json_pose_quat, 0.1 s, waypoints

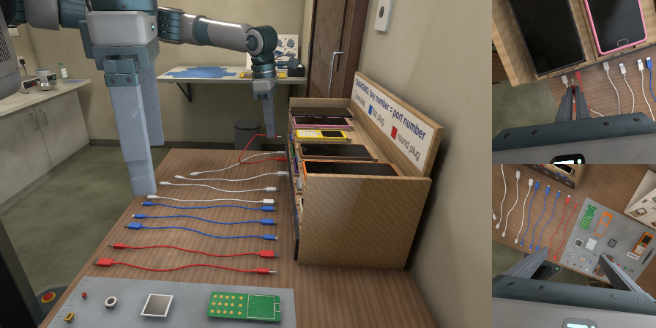R 465 -355 253, 0 0 -100, 0 -100 0, 128. L 751 95 97, 13 -6 -99, -41 -91 0, 8. Camera 524 -717 416, 16 88 -45, 98 -18 0
{"right": {"position": [0.465, -0.355, 0.253], "rotation": [0.001, -1.000, 0.000, 0.000], "gripper": 0.128}, "left": {"position": [0.751, 0.095, 0.097], "rotation": [0.016, 0.975, -0.211, 0.070], "gripper": 0.008}}

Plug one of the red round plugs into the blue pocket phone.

{"left": {"position": [0.762, 0.091, 0.093], "rotation": [0.010, 0.987, -0.139, 0.075], "gripper": 0.000}}
